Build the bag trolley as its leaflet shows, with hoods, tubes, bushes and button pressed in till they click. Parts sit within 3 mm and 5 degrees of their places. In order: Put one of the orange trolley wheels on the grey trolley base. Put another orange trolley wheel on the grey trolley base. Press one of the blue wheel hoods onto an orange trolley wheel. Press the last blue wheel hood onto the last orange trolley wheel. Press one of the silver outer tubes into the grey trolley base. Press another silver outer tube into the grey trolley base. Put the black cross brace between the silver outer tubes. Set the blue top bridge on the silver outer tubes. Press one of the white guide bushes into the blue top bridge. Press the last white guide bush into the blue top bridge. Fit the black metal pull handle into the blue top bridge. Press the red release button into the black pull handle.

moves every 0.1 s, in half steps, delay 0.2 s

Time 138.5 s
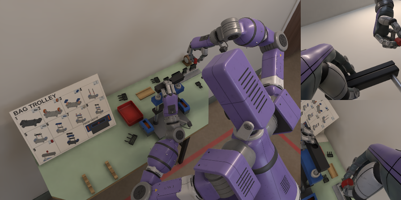C552 R559709472502600505407500537009t515534624i524559625m506557625r490543555e642693484 L526729448474499597502600501022t515472624i524435626m506435625r489457556e505765336

R414518436516482497500e405468481 L496512438t500505500i500494500m500494500r500501502
R420526438513482496500 L476524426t500509500i500491500m500491501r500501505
R449536460509490497500 L452536432t500507500m500494501r501503506
R479544482504496501500 L436542445m500497500r501502507e496460423
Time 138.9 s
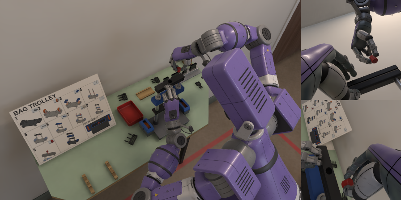C552 R537712457504598519403500522009t515534624i524559625m506557625r490543555e620685481 L527730440474499597502600501028t515475624i524432626m506431625r489457556e504764327

R497530499501498502500 L429542477
L430536506r500500504
Ri497488495m500494497 L448522528
L470510535
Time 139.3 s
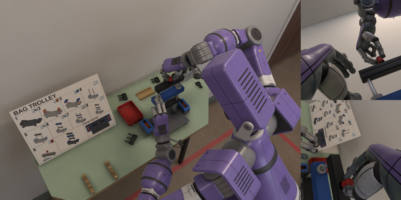C552 R530719452504597524402500517009t515534624i524559625m506557625r490543555e612686480 L514738428475500597502600501042t514482624i524425626m506425625r490460564e504757311

L487502525
R502500499 L497500509
Rt503519493i498487495m500493497
hold
